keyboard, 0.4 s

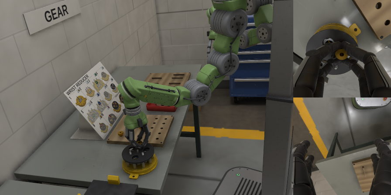R 372 616 1807, 0 100 0, -56 0 -83, 126, tips 18 -74 147, 18 74 147, -18 74 147, -18 -74 147. L -126 694 990, 0 100 0, 86 0 51, 0, tips 19 4 147, 18 -8 147, -18 -6 146, -18 6 146. Base. Camera 761, -6 44 90, 99 14 0

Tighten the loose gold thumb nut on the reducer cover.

L> e51 middle 0 -1 1
